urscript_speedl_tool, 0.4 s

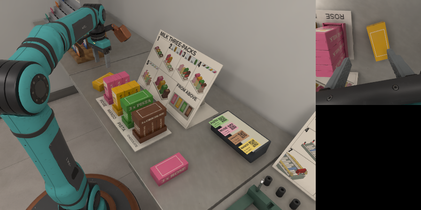R -264 538 959, 1 100 0, -75 1 66, 72. Base. Camera 694, 0 64 77, 100 0 0

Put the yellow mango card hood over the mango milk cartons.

speedl(in_tool([-0.011, 0.046, 0.159, 0.00, 0.02, -0.07]), a=5)
rq_move(87)
set_base([0.000, 0.000, 0.000])
